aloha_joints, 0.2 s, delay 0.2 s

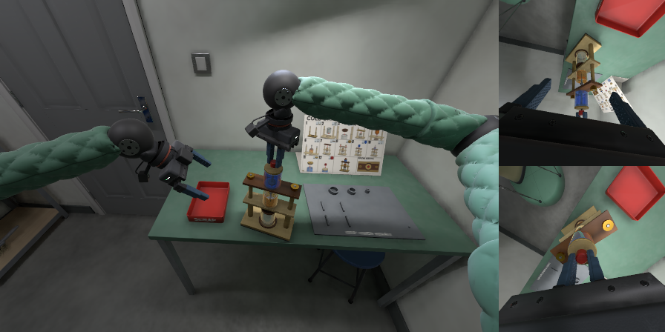R joints 85 47 -75 128 94 -101 131, 587 -138 329, 0 0 -100, 76 65 0, 21. L joints 75 57 -74 136 91 -57 -19, 559 70 305, 10 -65 -75, 99 -3 15, 110. Torso joints 676. Base. Camera 147 -9 685, 76 -9 -64, -12 -99 0
[1.317, 1.003, -1.286, 2.372, 1.580, -0.995, -0.331, 1.00, 1.492, 0.824, -1.312, 2.238, 1.642, -1.764, 2.279, 0.19, 0.676, 0.000, 0.000, 0.000]

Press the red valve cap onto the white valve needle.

[1.317, 1.003, -1.286, 2.373, 1.581, -0.995, -0.330, 1.00, 1.484, 0.824, -1.317, 2.240, 1.631, -1.758, 2.280, 0.00, 0.676, 0.000, 0.000, 0.000]
